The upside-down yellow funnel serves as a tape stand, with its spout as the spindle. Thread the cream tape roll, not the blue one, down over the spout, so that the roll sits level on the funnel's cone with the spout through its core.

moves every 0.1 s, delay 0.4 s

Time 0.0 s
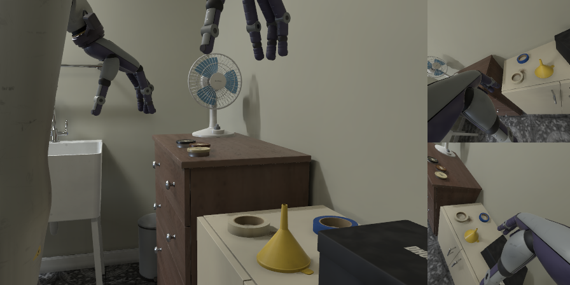C507 R508482397499600500572501569106t516488636i528615637m505616638r482616634 L451507454499600500428499431106t517512636i528385637m505384638r482384634

hold
Rt500498500i500503499m500501500
Rt500491496i501512494m500507496r500503498
Rt500482490i502522486m500515490r499512493
Rt501477485i503524481m500522484r498520487
Rt504481485m500521483r498521485
Rt500488489i501509490m500512489r498518484
Rm500508492
Rt498498497i500502497
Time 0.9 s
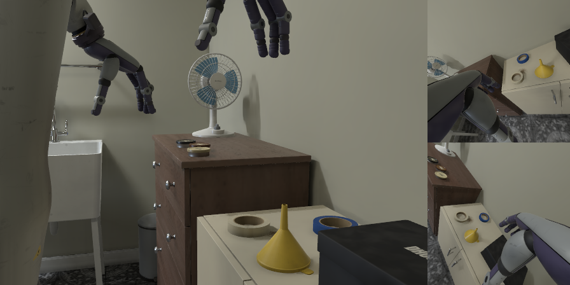C507 R508482397499600500572501569106t517471627i531635625m506630629r481627627 L451507454499600500428499431106t517512636i528385637m506384638r482384634

Ri500499501m500501500r500499500
R501504505t500504503i499493507m500492507r501492507
R502509513500499500500t500508508i499488511m500488511r501488511
R503517523500498500500t500510510i498487511m500488511r501489510
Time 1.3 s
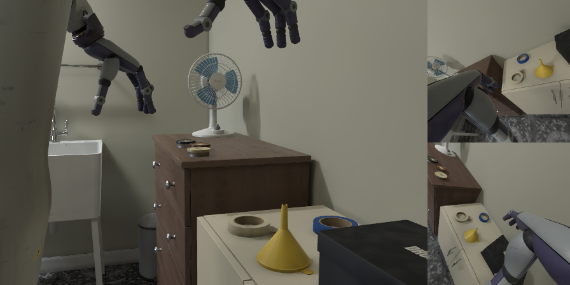C507 R508482397499600500572501569106t517459616i532644615m506644616r479644612 L451507454499600500428499431106t517512636i528385637m506384638r482384634

R504524532500498500500t500512509i499489509m500489509r501490509
R505528538500498500500t500510506i499495504m500495504r500496504
R506530542501498499500t500502500i500497502m500496502r500496503
R506531543501498499500t500499499m500499501
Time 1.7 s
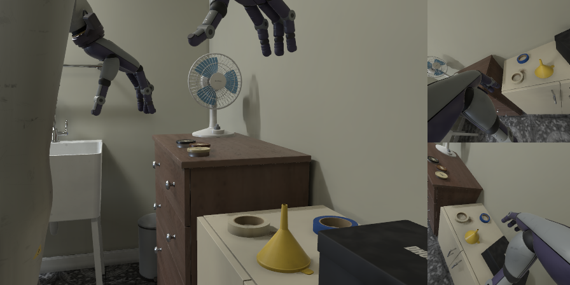C507 R508484401499600500571501570106t517464621i531635623m505636624r480636620 L451507454499600500428499431106t517512636i528385637m506384638r482384634

R506531542500497500500
R506531543501497500500t499500500
R506530542501497499500t499502501
R506531543501497499500t500501501i500498501m500499500
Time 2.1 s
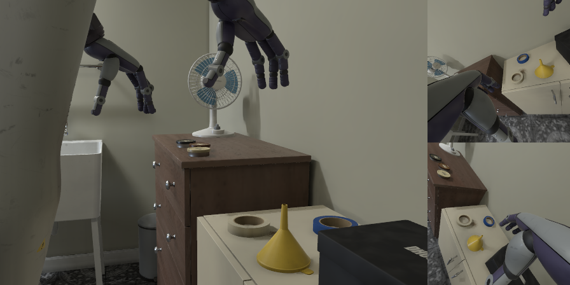C507 R511497418500600499569501572106t517473627i530628629m506628630r481629626 L451507454499600500428499431106t517512636i528385637m505384638r482384634

R506531543501497500500t500507503i500495503m500497501
R506531543501497500500t500501501i500499500m500499500
R506531542501497499500i500502499m500501499
R506532542501497499500m500502499
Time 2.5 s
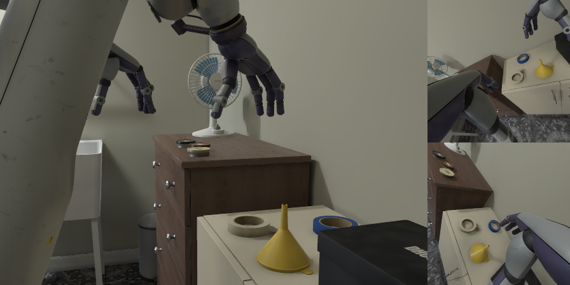C507 R513511436499600499566501575106t516474628i530627630m505628631r481628627 L451507454499600500428499431106t517512636i528385637m505384638r482384634

R506532542m500501500
R506533542501498500500
R506532541501497500500
R506534542501497499500
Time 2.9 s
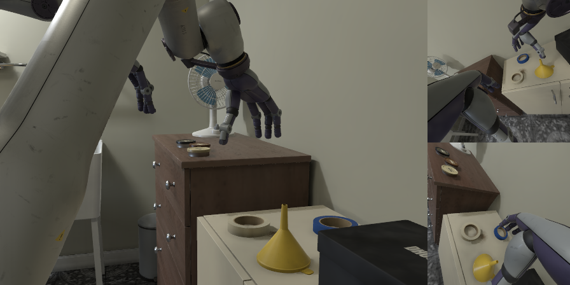C507 R515525454500600499562501578106t516476629i530626630m505627630r481628627 L451507454499600500428499431106t517512636i528385637m505384638r482384634

R506534540501498499500
R506536539
R505536537501499500500
R504535532
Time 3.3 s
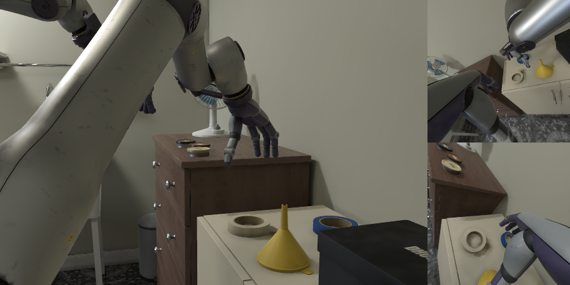C507 R518539472499600499559501581106t516476629i530627630m505628631r481628627 L451507454499600500428499431106t517512636i528385637m505384638r482384634

R504533527501499499500
R504526518
R502521511
R501513505
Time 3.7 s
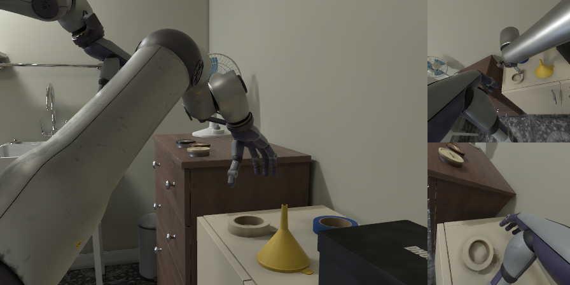C507 R520557490499600499557501582106t516476629i530627630m506628631r481628627 L451507454499600500428499431106t517512636i528385637m505384638r482384634

R500506502500500500500
hold
hold
R500501500
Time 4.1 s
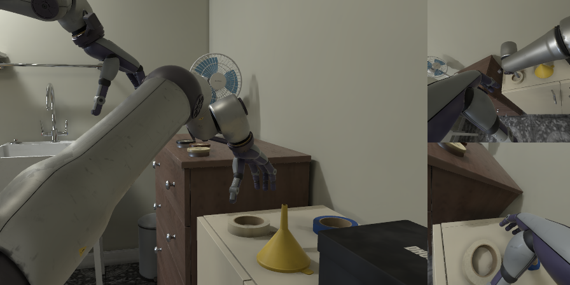C507 R521567495500600500557500582106t516475629i530627630m506628631r481628627 L451507454499600500428499431106t517512636i528385637m506384638r482384634

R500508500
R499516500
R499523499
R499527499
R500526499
